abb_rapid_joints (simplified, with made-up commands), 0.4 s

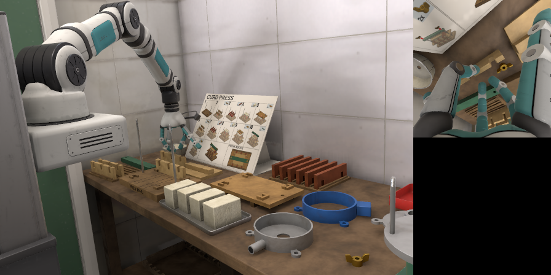R joints -32 62 66 1 51 -144, 634 359 78, 0 1 -100, -100 8 0, 27, tips 0 -22 146, 111 -36 131, 13 18 146, -12 18 146, -111 -36 131. Torso joints 754. Base. Camera -243 -822 423, 65 73 -21, 73 -68 -9
MoveAbsJ [-31.7,62.3,66.0,0.9,51.1,-144.4], v10, fine, tool0;
g_MoveTo 27.4;
Set_thumb [0.0,-21.8,146.4];
Set_index [111.2,-36.0,130.8];
Set_middle [12.8,17.6,146.5];
Set_ring [-12.5,17.6,146.4];
Set_little [-110.7,-35.9,131.2];
Set_torso [753.8];
Set_base [0.0,0.0,0.0];

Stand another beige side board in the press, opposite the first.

MoveAbsJ [-32.0,63.4,64.9,-0.4,51.4,-143.2], v20, fine, tool0;
g_MoveTo 10.9;
Set_thumb [0.0,-15.0,143.9];
Set_index [111.6,-36.3,129.8];
Set_middle [9.0,12.6,144.0];
Set_ring [-9.1,12.1,143.9];
Set_little [-111.5,-36.1,129.9];
Set_base [0.1,0.2,0.0];
